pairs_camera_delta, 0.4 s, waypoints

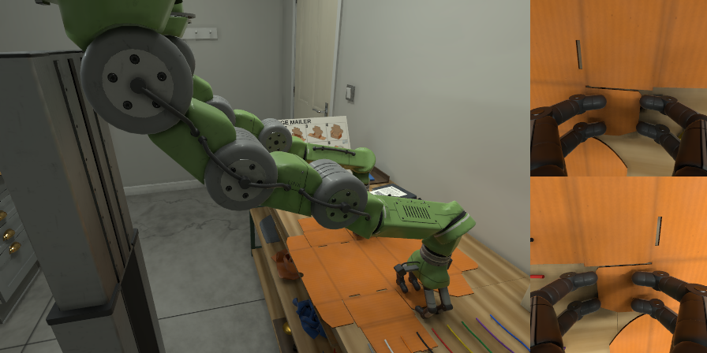R 383 313 746, -1 86 51, -22 -50 84, 38, tips 18 -31 131, 18 22 129, -18 22 129, -18 -31 130. L 316 190 1013, 4 95 32, -22 -31 93, 37, tips 18 31 131, 18 -22 128, -18 -22 129, -18 30 131. Base. Camera 1464, -2 -91 -42

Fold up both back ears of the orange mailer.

R: position x=-2 y=-17 z=-3 rotation rx=+4.2 ry=-0.3 rz=+0.7 grip=-4 thumb thumb_x=+0 thumb_y=+3 thumb_z=-1 index index_x=+0 index_y=+0 index_z=+0 middle middle_x=+0 middle_y=+0 middle_z=+0 ring ring_x=+0 ring_y=+7 ring_z=-2 | L: position x=+1 y=-13 z=-10 rotation rx=-4.2 ry=+0.5 rz=-0.8 grip=-5 thumb thumb_x=+0 thumb_y=-4 thumb_z=-1 index index_x=+0 index_y=+2 index_z=-1 middle middle_x=+0 middle_y=+2 middle_z=-1 ring ring_x=+0 ring_y=-7 ring_z=-3 | base forward=+0 left=+0 turn_left=+0.0
